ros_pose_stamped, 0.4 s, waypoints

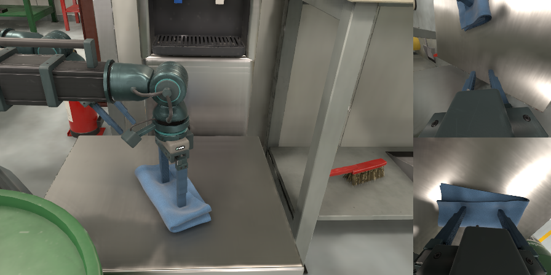R 410 -567 456, 0 0 -100, -32 -95 0, 76. L 461 -332 499, 41 -40 -82, -74 38 -55, 30. Camera 56 -971 909, 64 57 -52, 68 -74 3
right_pose: {position: {x: 0.4101, y: -0.5671, z: 0.4555}, orientation: {x: 0.987, y: -0.163, z: 0.000, w: 0.001}}
right_gripper: {position: 0.0758}
left_pose: {position: {x: 0.4605, y: -0.3322, z: 0.4988}, orientation: {x: -0.477, y: 0.826, z: -0.290, w: 0.079}}
left_gripper: {position: 0.0300}

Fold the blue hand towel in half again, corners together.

right_pose: {position: {x: 0.4063, y: -0.5687, z: 0.4550}, orientation: {x: 0.991, y: -0.132, z: -0.001, w: -0.001}}
right_gripper: {position: 0.0760}
left_pose: {position: {x: 0.4606, y: -0.3322, z: 0.4988}, orientation: {x: -0.477, y: 0.826, z: -0.289, w: 0.079}}
